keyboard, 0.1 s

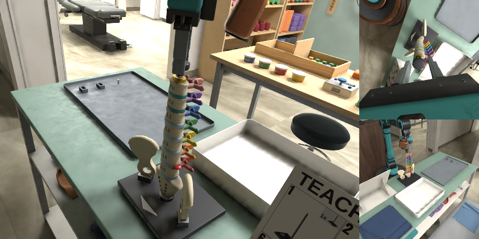R 18 154 450, 0 100 0, 13 1 99, 43. Camera 1268, 5 52 85, 99 -10 0

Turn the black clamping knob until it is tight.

> q12
